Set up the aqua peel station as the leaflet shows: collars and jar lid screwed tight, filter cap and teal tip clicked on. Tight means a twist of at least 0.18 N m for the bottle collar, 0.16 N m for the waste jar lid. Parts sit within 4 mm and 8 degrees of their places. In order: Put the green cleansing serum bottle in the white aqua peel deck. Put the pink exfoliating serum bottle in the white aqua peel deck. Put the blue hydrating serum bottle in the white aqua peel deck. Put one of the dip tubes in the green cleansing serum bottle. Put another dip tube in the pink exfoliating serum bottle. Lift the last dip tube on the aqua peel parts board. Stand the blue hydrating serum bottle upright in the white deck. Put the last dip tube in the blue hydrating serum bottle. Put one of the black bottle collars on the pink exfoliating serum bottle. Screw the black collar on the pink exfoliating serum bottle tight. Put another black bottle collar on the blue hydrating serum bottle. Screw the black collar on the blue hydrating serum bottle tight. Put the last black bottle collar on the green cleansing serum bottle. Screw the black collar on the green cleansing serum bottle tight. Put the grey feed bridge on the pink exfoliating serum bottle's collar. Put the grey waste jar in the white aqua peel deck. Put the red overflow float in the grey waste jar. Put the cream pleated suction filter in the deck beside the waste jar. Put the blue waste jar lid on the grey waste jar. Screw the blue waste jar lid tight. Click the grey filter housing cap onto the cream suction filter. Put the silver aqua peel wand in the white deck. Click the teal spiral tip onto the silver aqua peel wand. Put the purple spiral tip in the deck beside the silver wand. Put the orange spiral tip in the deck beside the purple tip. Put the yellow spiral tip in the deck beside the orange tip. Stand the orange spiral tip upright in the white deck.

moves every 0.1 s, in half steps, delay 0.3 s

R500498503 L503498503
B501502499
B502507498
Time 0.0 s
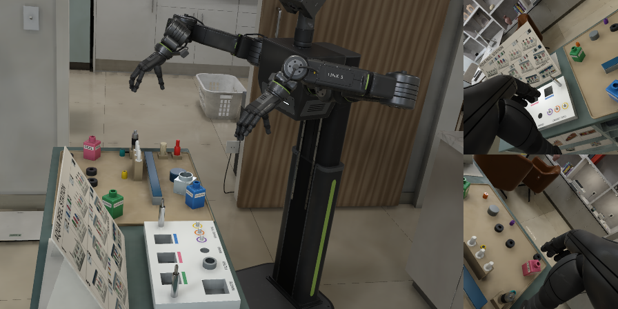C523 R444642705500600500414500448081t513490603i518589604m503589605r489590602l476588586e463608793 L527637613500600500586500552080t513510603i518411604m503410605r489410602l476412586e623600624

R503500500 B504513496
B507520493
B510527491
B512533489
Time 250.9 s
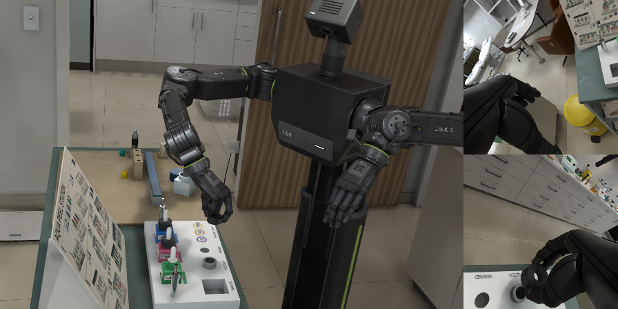C523 R507670551500600500591500458025t513520604i520557605m505558605r492536547l481535543e475617631 L571637512500600500569500572080t513510603i518411604m503410605r489410602l476412586e660598547

hold
hold
B501505496
B503512488
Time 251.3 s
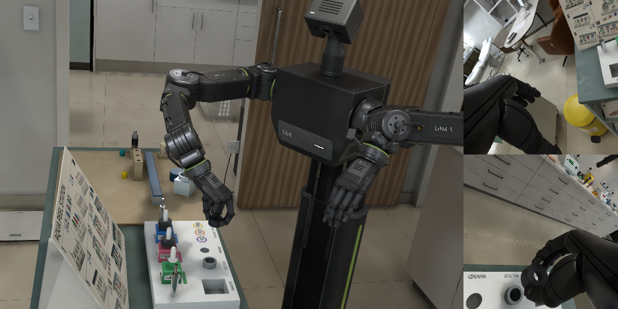C523 R507670550500600500591500459026t513519604i520557605m505558605r491536547l481535543e476617630 L570637512500600500569500572080t513510603i518411604m503410605r489410602l476412586e660598547

B506521479
B509529471
B511537464
B513543458
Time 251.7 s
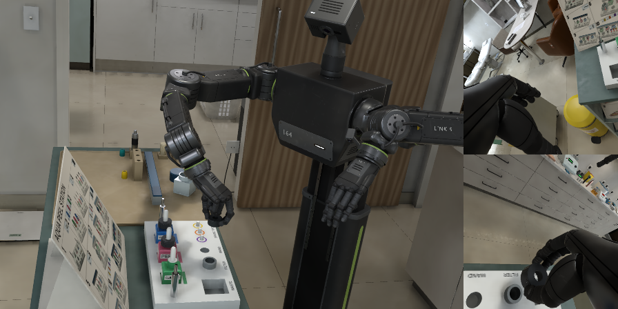C523 R506670549500600499590500457026t513519604i520558605m505558605r491536547l481535543e478617629 L569637510500600500571500570080t513510603i518411604m503410605r489410602l476412586e659598540

B514549452
B516553447
B518556444
B518557443
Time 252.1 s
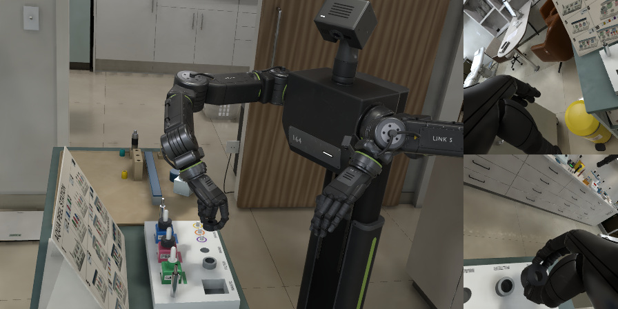C523 R503670543500600500584500446026t513519604i520558605m505558605r491536547l481535543e485617626 L561637497500600500579500562080t513510603i518411604m503410605r489410602l476412586e653597515

B518558443
B518557444
B517555445
B516551449
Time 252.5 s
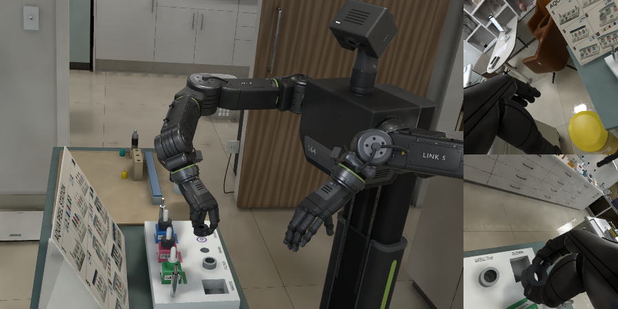C523 R497670536500600500574500433026t513519604i520558605m505558605r491536547l481535543e494617621 L546638480500600500588500547080t513510603i518411604m503410605r489410602l476412586e640597482

B514546454
B512541460
B510534466
Rt500513497 B508527473
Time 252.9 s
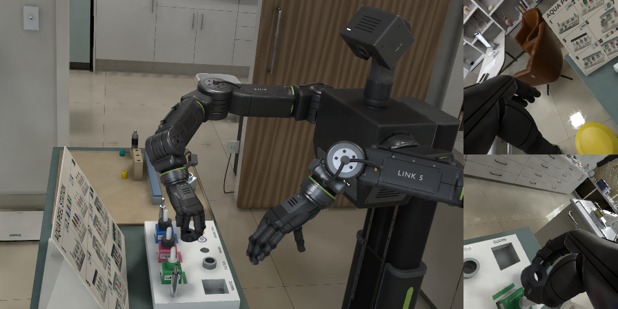C523 R491670530500600500562500421026t513519604i520558605m505558605r491536547l481535543e500617615 L530637467500600500595500532080t513510603i518411604m503410605r489410602l476412586e623597455

B505519482
B503510491
hold
hold
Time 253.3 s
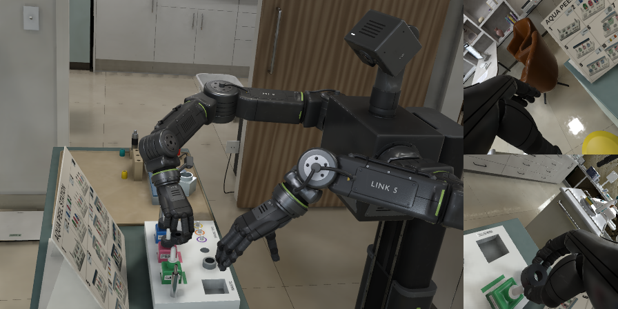C523 R486670527500600500554500416026t512519604i520557605m505558605r491536547l481535543e504617612 L519638460500600500597500523080t513510603i518411604m503410605r489410602l476412586e613597441

hold
hold
hold
hold
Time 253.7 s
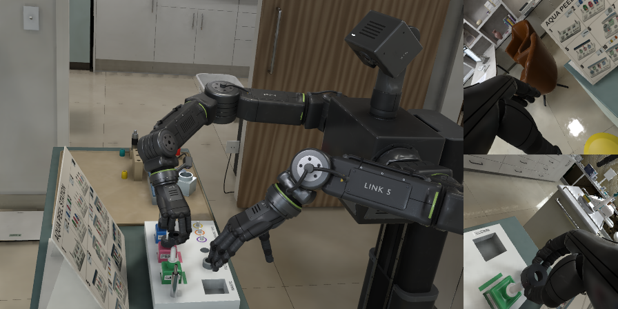C523 R485670527500600500553500415026t512519604i520557605m505558605r491536547l481535543e504617611 L518637461500600500598500522080t513510603i518411604m503410605r489410602l476412586e612597440

hold
hold
R500486506
R499478507
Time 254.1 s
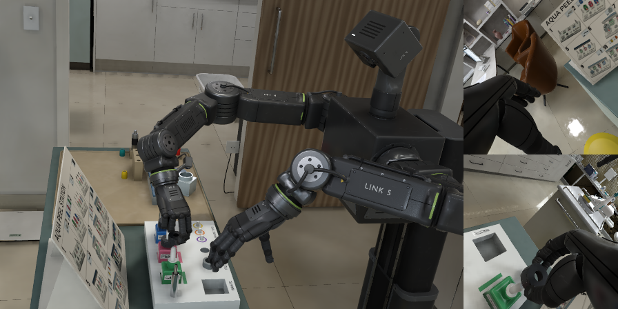C523 R486670526500600500553500415026t512519604i520557605m505558605r491536547l481535543e504617611 L518638460500600500598500522080t513510603i518411604m503410605r489410602l476412586e612598440

R498488509
R498510509
R498524509
R499528504
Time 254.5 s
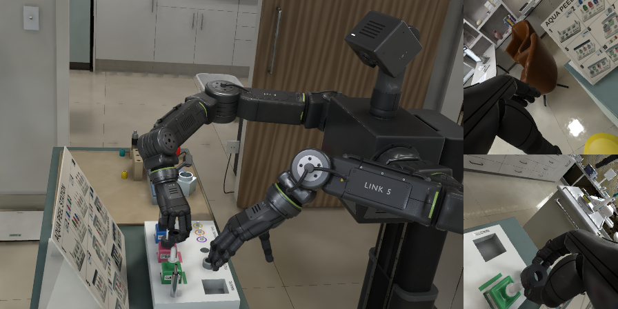C523 R485668527500600500553500415026t512519604i520557605m505558605r491536547l481535543e504616611 L518637460500600500598500522080t513510603i518411604m503410605r489410602l476412586e612598440

R500518503
hold
R503502503
hold
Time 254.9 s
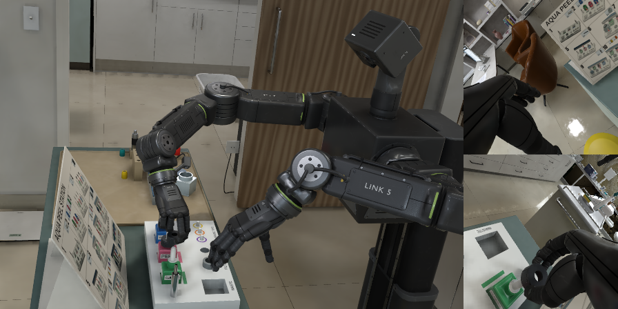C523 R485672528500600500553500415026t512519604i520557605m505558605r491536547l481535543e504619611 L518637460500600500598500522080t513510603i518411604m503410605r489410602l476412586e612598440

hold
hold
hold
R502498504
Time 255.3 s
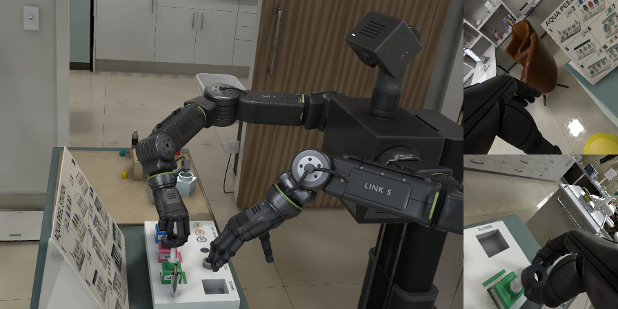C523 R485672528500600500553500415026t512519604i520557605m505558605r491536547l481535543e504619611 L518637460500600500598500522080t513510603i518411604m503410605r489410602l476412586e612598440

R500498506
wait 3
R503506503
R504512501
R504516501
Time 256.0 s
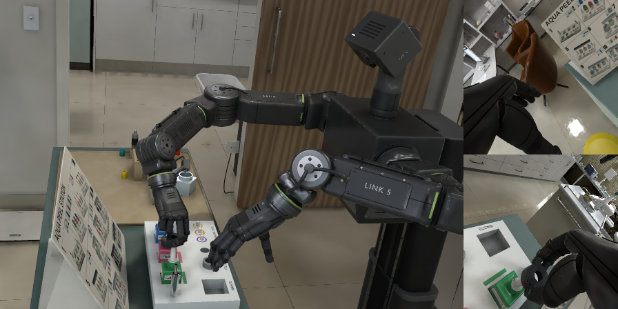C523 R484672528500600500553500415026t512519604i520557605m505558605r491536547l481535543e504619612 L518637460500600500598500522080t513510603i518411604m503410605r489410602l476412586e612598440

R503518500
R503518500
R501518501
R501514501
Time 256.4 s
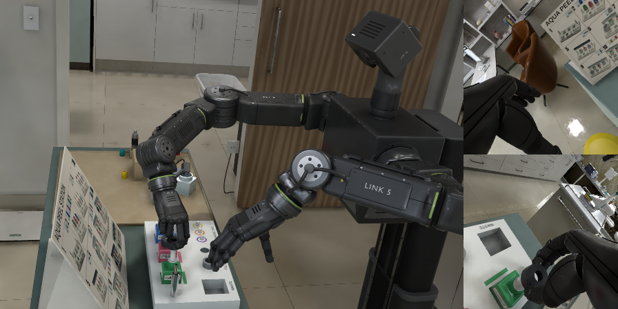C523 R485675528500600500553500415026t512519604i520557605m505558605r491536547l481535543e504621611 L518637460500600500598500522080t513510603i518411604m503410605r489410602l476412586e612598440

R503512503
R503508503
R502506504
R502506504
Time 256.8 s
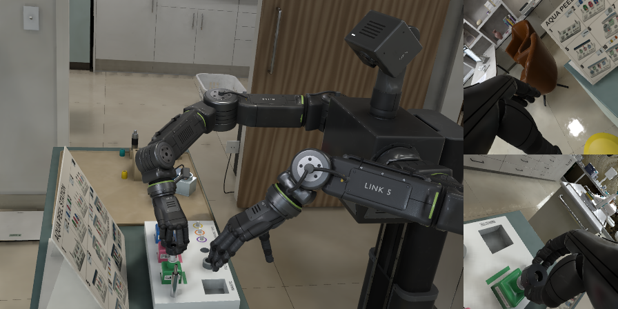C523 R485678528500600500553500415026t512519604i520557605m505558605r491536547l481535543e504623611 L518637460500600500598500522080t513510603i518411604m503410605r489410602l476412586e612598440

R502508504e500498494
R501512501
R501514501
R501514501
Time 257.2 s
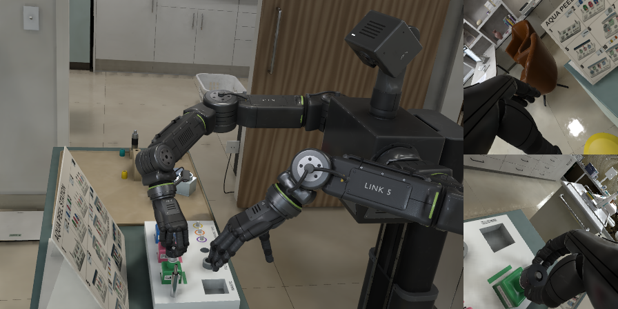C523 R485680528500600500553500415026t512519604i520557605m505558605r491536547l481535543e504623611 L518637460500600500598500522080t513510603i518411604m503410605r489410602l476412586e612598440

R502512504
R500510503
R500510503
R500510503
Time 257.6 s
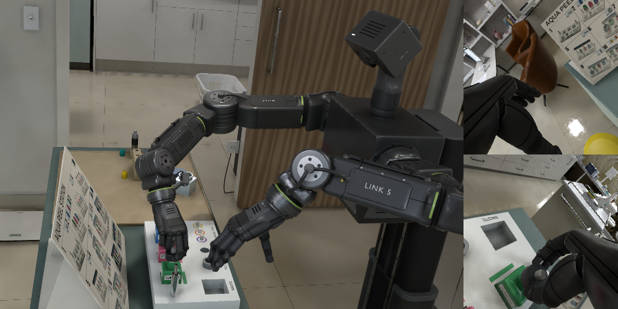C523 R485682528500600500553500415026t512519604i520557605m505558605r491536547l481535543e504624610 L518637460500600500598500522080t513510603i518411604m503410605r489410602l476412586e612598440

R503508503
R503504503
Rt500514496m500492497
Rt501516496i498493499m500491497
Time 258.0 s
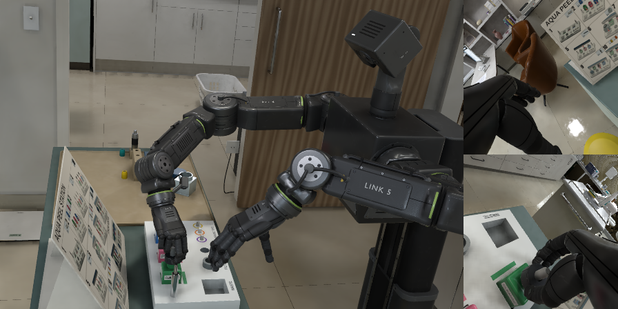C523 R484684528500600500553500415026t512519604i520557605m505558605r491536547l481535543e504625610 L518637460500600500598500522080t513510603i518411604m503410605r489410602l476412586e612598440

Rt501518495i498492498
Rt501519494i499491498m500490496
R500502503500508500500t501519495
R500502503501546501500
R500502503501588501500e494446546
R503502503500606500500
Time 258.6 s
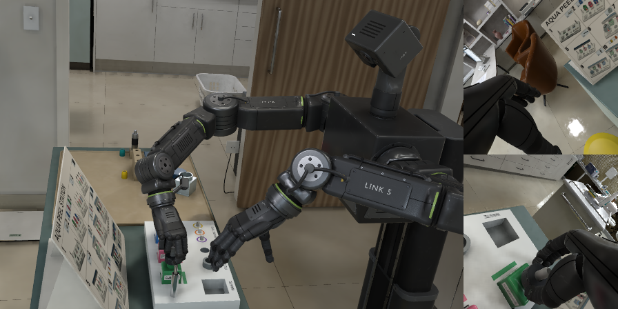C523 R485684528500600500552500415025t512519604i520557605m506558605r491536547l481535543e504625610 L518637460500600500598500522080t513510603i518411604m503410605r489410602l476412586e612597440

R503502503497602500500e506388503
R504504501496592499500e522358452
R503502503496574499500t503519495i498493498
R502502504497558500500e552370393
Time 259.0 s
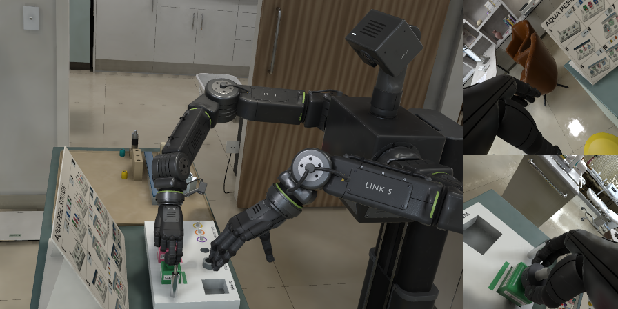C523 R484684527499600501500501400025t511519604i521556605m506558605r491536547l481535543e504613616 L518637460500600500598500522080t513510603i518411604m503410605r489410602l476412586e612597440

R507504507501544499500e525444449
R505502507501538499500e492516515
R502502507500540500500t505520494m499491497e475552548
R496502507499542501500e478554542
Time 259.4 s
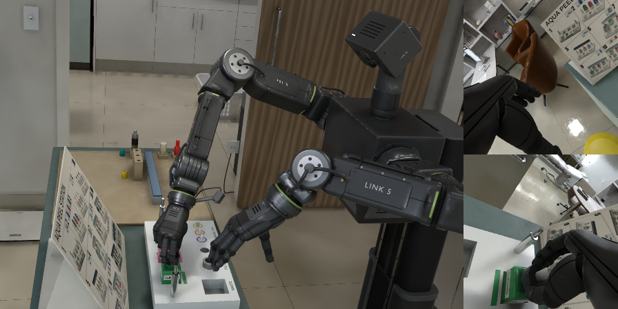C523 R485684527499600500462500407025t511519604i520556605m506558605r491536547l481535543e510591602 L518637460500600500598500522080t513510603i518411604m503410605r489410602l476412586e612597440

R500502506500548500500e481558526
R503502503500576500500t503518495i499491498m500490497e482572514
R503502503500606500500e487578485
R500502503499628501500
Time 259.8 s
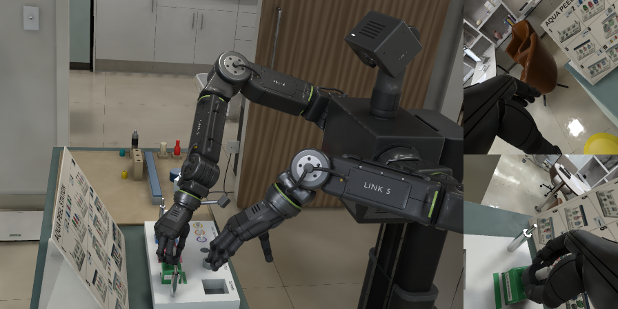C523 R485684528500600500441500419025t513521604i520558605m505559605r491536547l481535543e506600610 L517637460500600500598500522080t513510603i518411604m503410605r489410602l476412586e612597440

R503502503499636501500e511526407
R503502503499638501500e526496383
R503502503501628501500t501513497i498493499m499493498e534488382
R503502503501590501500t500504500i499498500m500498500e530488414
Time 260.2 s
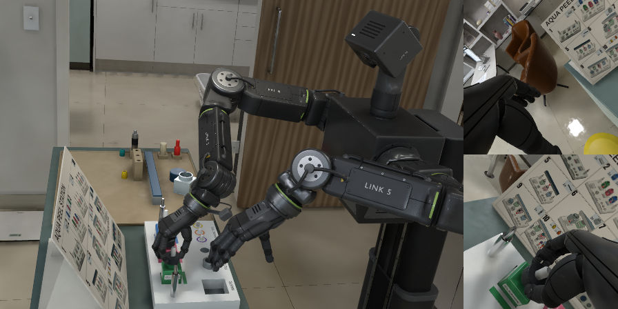C523 R484685528501600500403501476025t513520604i521557605m506559605r491536547l481535543e505609604 L518637460500600500598500522080t513510603i518411604m503410605r489410602l476412586e612598440

R504500504501550501500t500499500i500501500m500501500
Rt500499500i500501500m500501500
R503502506501498501500t500498500i500502500m500501500
R502500504500454500500t500498500i500502500m500502500e486506533
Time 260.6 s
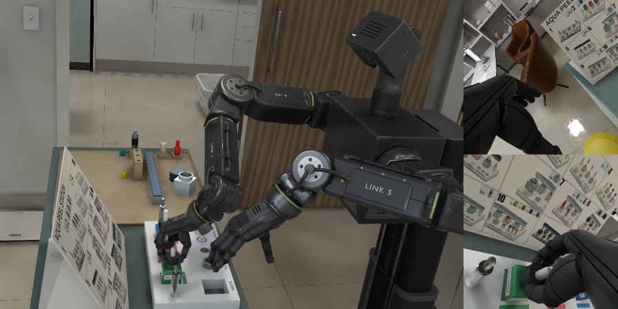C523 R484685528500600499406500534027t513519604i521559606m506560605r491536547l481535543e510607588 L518637460500600500598500522080t513510603i518411604m503410605r489410602l476412586e612597440

R501498501500412500500t500494500i500507500m500506500r500500501l500500501
R503498500500384500500t500493500i500508500m500507500r500498503l500499503e472504596
R504498501500372500500i499506500r500498506l501498504e471526615
R503498503500370500500i499502500m500502500r500499503
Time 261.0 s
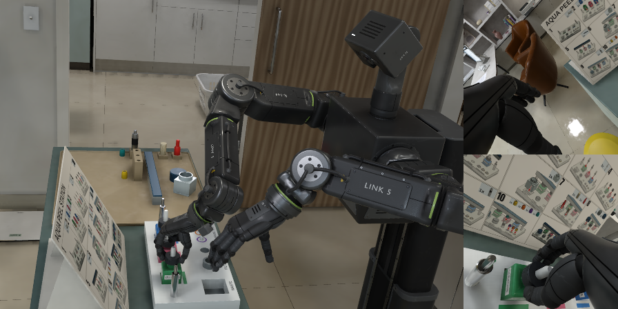C523 R484685528500600500401500514034t513516604i521563606m506564605r491536547l481535543e508607593 L518637460500600500598500522080t513510603i518411604m503410605r489410602l476412586e612597440

R502498504497370500500r500500502l500500501
R502498504497380500500r500500502l500500501e497488562
R502498504497388500500
R500496503497398500500l500500501
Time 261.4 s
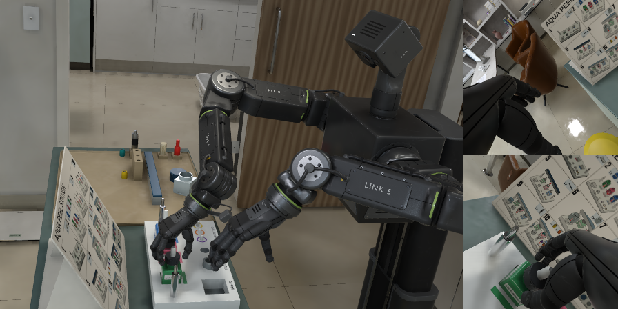C523 R485685528501600502420501441044t513511604i520568606m506568605r491534552l482534547e504610611 L518637460500600500598500522080t513510603i518411604m503410605r489410602l476412586e612597440

R499494501497408500500r500500502l500500501
R497494500496412502500
R499496501497406500500
R500498503497390497500l501500501e498606485
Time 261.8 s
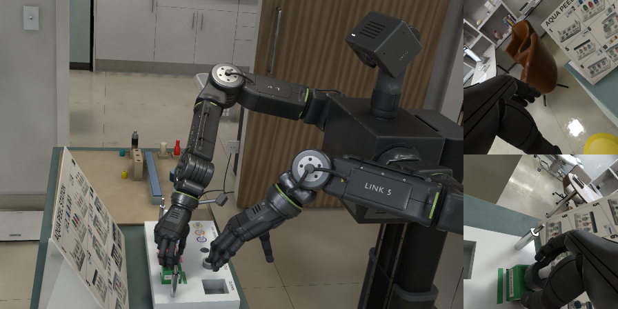C523 R485685528500600502471502404045t513511604i520568606m506568605r491534554l481534548e504608615 L518637460500600500598500522080t513510603i518411604m503410605r489410602l476412586e612598440

R502500504497376497500
R504500501497370497500
R504500501497390497500t500506500i500495500m500494500l500499501e514536399
R504498501499426499500t500511500i500489500m500489500
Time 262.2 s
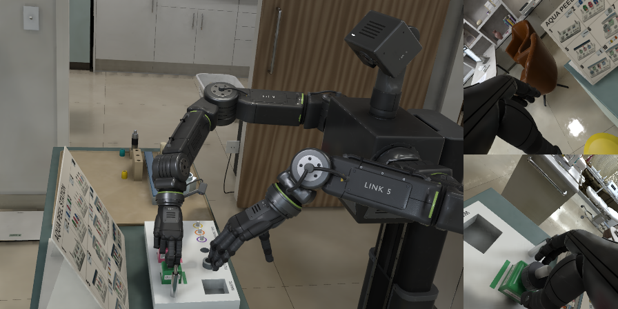C523 R484685528499600502533502406045t513511604i520568606m506568605r491534555l482534549e504624614 L518637460500600500598500522080t513510603i518411604m503410605r489410602l476412586e612598440

R502496504499460501500t500512500i500488500m500488500
Rt500501500i500499500m500500499
Rt501506499i499500499m500500499r500500499l501500499
Rt501514497i499496498m499496498r500500497l501500498
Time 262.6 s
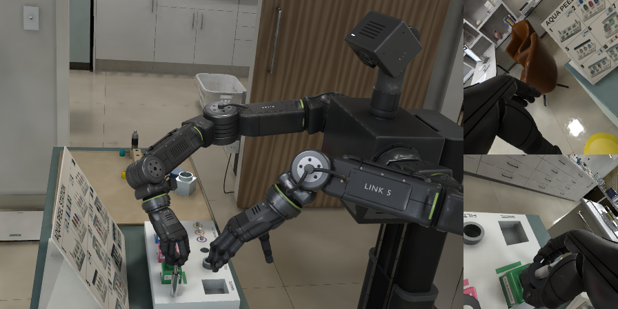C523 R484685528500600500575500434029t513518605i520559606m506560606r491534555l482533550e506629602 L518638460500600500598500522080t513510603i518411604m503410605r489410602l476412586e612598440

R501500501500524500500t501517496i499493498m499493498
R501498501501566501500t501514496i499492498m500492497l501500498
R502498504500604500500t502517495i499489498m500489497r500500498l501500498e486472593
R503498506500624500500r500500498
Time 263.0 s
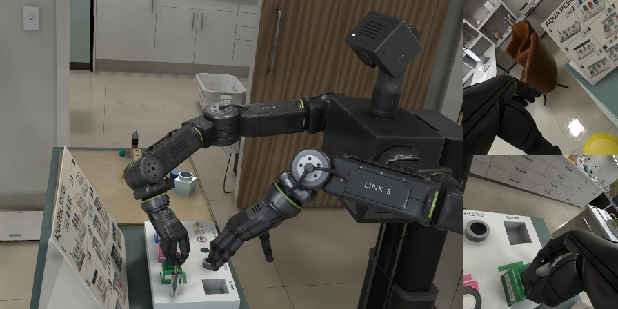C523 R484685528499600500575500433027t512521604i520560605m505560605r491534553l482533549e506629602 L518637460500600500598500522080t513510603i518411604m503410605r489410602l476412586e612598440

R503498506497620500500m500491498r500500498l500500498
R503498503496604499500r500500498l500500498e501402525
R501498501494588500500
R502498504497580500500t502518495r500501498l500501498e515386460
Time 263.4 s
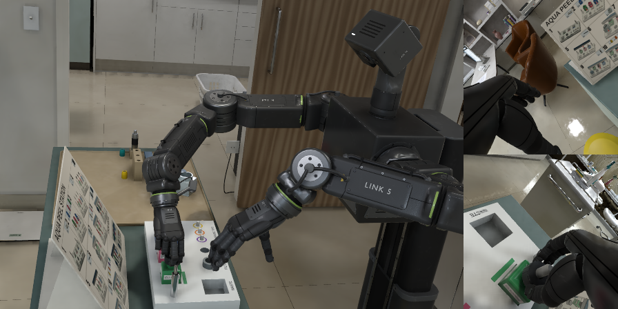C523 R484685528499600502518502402026t512520604i520559605m505559605r491534551l483533546e504621616 L518637460500600500598500522080t513510603i518411604m503410605r489410602l476412586e612597440

R503498506499576499500e513428465
R504498504499576499500e502488489
R503498503499578499500r500501498l500501499
R499498501499592501500
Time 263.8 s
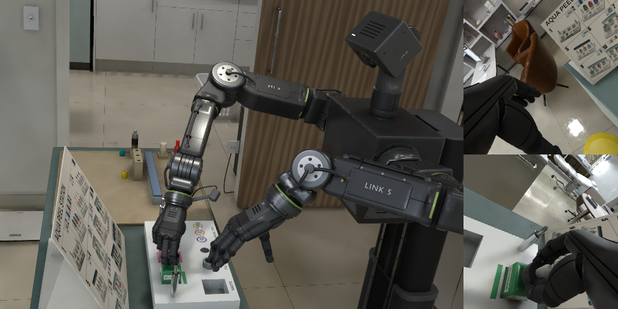C523 R484685528500600501467501406026t512520604i520558605m506559605r492535549l482534544e505603613 L518637460500600500598500522080t513510603i518411604m503410605r489410602l476412586e612598440

R499498501499610501500e494550468
R500498500499626501500
R501498501499632501500e506536419
R503500503501632501500e521498391
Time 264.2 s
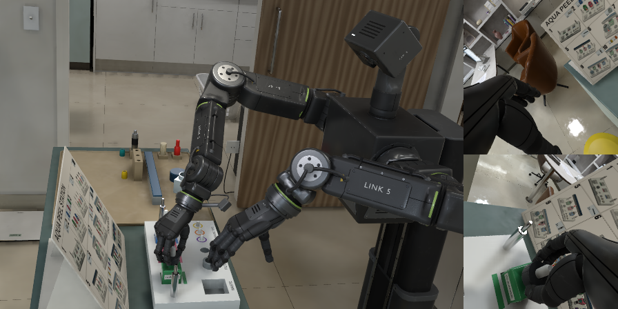C523 R484685528501600501424501436026t512520604i520558605m506559605r492536547l482535543e505607611 L518637460500600500598500522080t513510603i518411604m503410605r489410602l476412586e612597440

R503498503501630501500e533480378
R503498503501602501500t504518494r500501500l500501500e532480399
R503498503501558501500
R503498506501524501500
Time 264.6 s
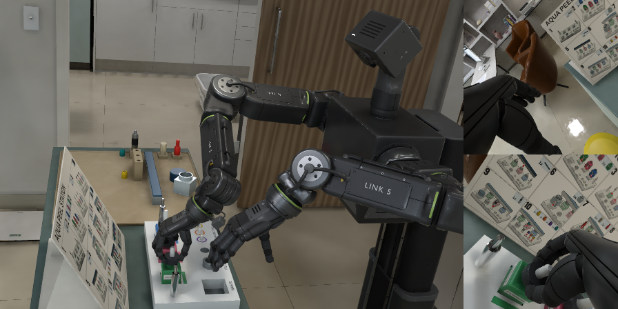C523 R484685528501600499400501509026t512520604i520558605m506559605r492536547l482535543e507609596 L518637460500600500598500522080t513510603i518411604m503410605r489410602l476412586e612597440

R503498506
hold
hold
R501498501500504500500t502516496i499491498
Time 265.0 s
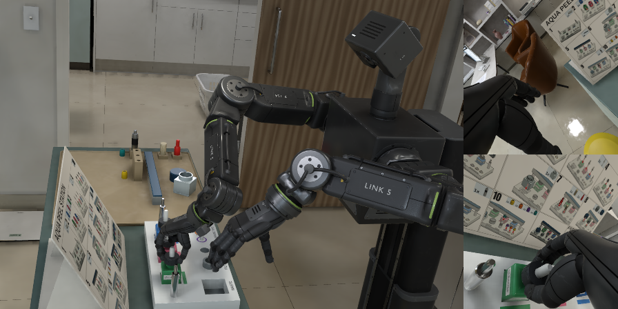C523 R484685528500600500406500534026t513520604i520559605m506559605r492536547l482536543e510608589 L518637460500600500598500522080t513510603i518411604m503410605r489410602l476412586e612597440

R501498501500506500500t501507499i499496499m500497499e505496488
R503498503500506500500t500499500i500501500m500501500e505494488
R503498503500496500500e501498496
R502498504500458500500t500499500i500502500m500502500e489494533
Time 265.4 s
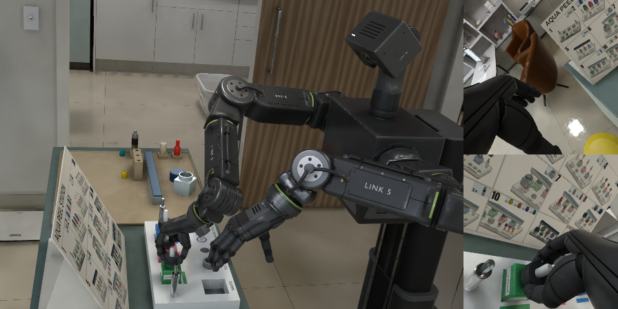C523 R484685528500600500407500536026t513520604i520559605m506559605r492536547l482536543e510608588 L518637460500600500598500522080t513510603i518411604m503410605r489410602l476412586e612597440

R500498503500416500500t500499500i500502500m500502500
R502498504500386500500t500497500i500504500m500504500e472502596
R502498504500372500500t500493500i500507500m500507500r500498502l500498502e469532618
R502496504499370499500r500499503l500499502
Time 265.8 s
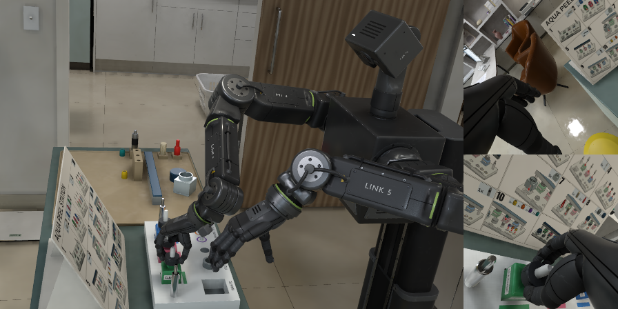C523 R484685528500600500401500516031t513518604i520561606m506561605r492536547l482536543e509606592 L518637460500600500598500522080t513510603i518411604m503410605r489410602l476412586e612597440

R502496504499370499500r500498506l500499503
R503496503497378500500
R503496503497388500500r500500503l501498503
R500496503497398500500r500500502l501498503
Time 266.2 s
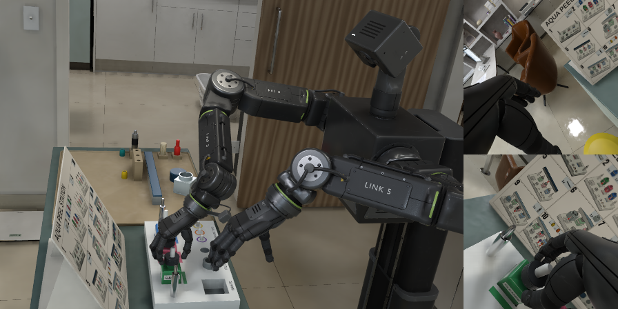C523 R484685528501600501418501442044t513511604i520568606m506568605r492535551l481534545e504609611 L518637460500600500598500522080t513510603i518411604m503410605r489410602l476412586e612597440

R499494501497404500500r500500502l501499503e498516514
R497494500496408502500
R499496501497402500500
R500498503497390497500
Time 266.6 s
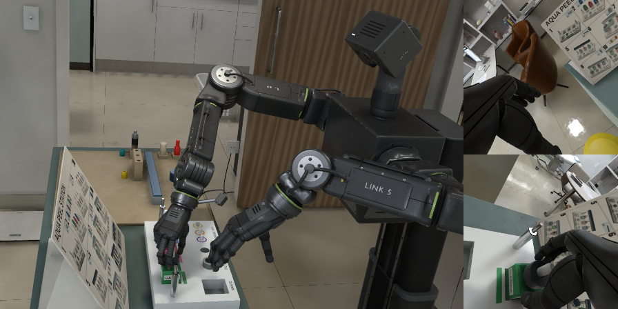C523 R485685528500600502470502405045t513511604i520568606m506568605r492534555l482532549e504608616 L518637460500600500598500522080t513510603i518411604m503410605r489410602l476412586e612597440

R503498503497378497500e503586446
R504498501497370497500
R506498500496388499500t500506500i500494500m500494500
R507498498499424499500t500511500i500489500m500489500
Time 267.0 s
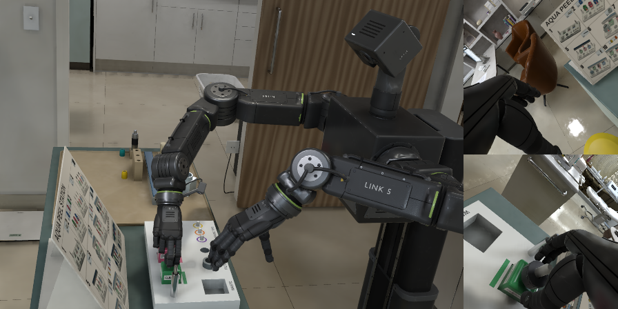C523 R484685529499600502533502405045t513511604i520568606m506568605r492534555l482532550e504624615 L518637460500600500598500522080t513510603i518411604m503410605r489410602l476412586e612597440

R507500501500462500500t500512500i500488500m500488500
R504500504t500501500i500498500m500499500
Rt500506499i499499499m500499499r500500499
R500500503500498500500t501514496i499496498m499495497r500500497l500500498
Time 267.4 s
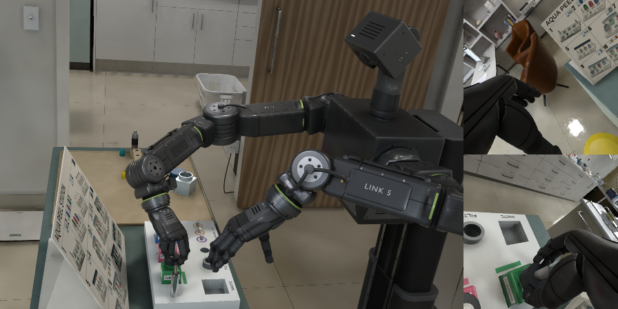C523 R484685528500600500575500434028t513518604i520558606m506559606r492534555l482532550e506629602 L518637460500600500598500522080t513510603i518411604m503410605r489410602l476412586e612598440

R500500503500522500500t501518495i499492498m499492497e497494519
R500500503501566501500t501516496i499492498l501500498
R502500504500604503500t501517496i499490498m500490497r500500498l501501498e484468594
R502500504499624501500r500500498
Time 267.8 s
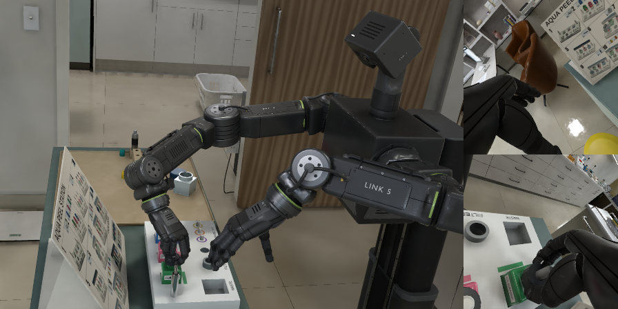C523 R484685528500600500575500434025t513521604i520558605m505560605r492534553l482532548e506629602 L518637460500600500598500522080t513510603i518411604m503410605r489410602l476412586e612598440

R503500503496620499500r500500498l500500498
R504500501496604499500t501517495r500500498l500500498e501404525
R504500501496588499500e508384483
R503500503497578500500i498492498r500500498l500501498e515384460
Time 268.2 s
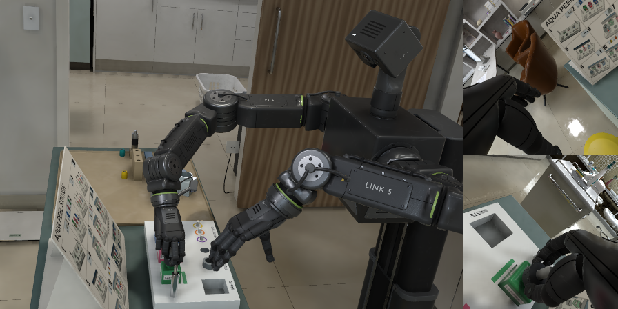C523 R484685528499600502518502402025t513521604i520557605m505559605r492534551l483533546e504621616 L518637460500600500598500522080t513510603i518411604m503410605r489410602l476412586e612597440

R503500506499574499500e513426468
R504500504499574499500e502488491
R502500504497578500500i499492498r499501499l500501499
R499498504497592500500
